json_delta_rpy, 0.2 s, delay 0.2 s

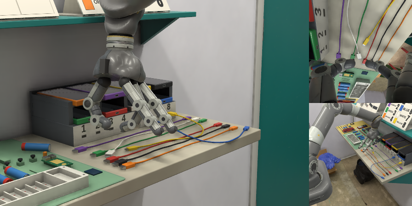R 622 383 57, -9 17 -98, -96 -29 4, 25, tips 0 -26 158, 30 124 157, 0 23 160, -30 123 158. Camera -204 1060 352, 70 -68 -22, -70 -72 -1

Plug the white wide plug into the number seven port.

{"arm": {"position": {"x": 2.5, "y": 2.5, "z": -18.2}, "rotation": {"roll": -1.4, "pitch": -1.4, "yaw": 6.6}, "grip": 0.10}}
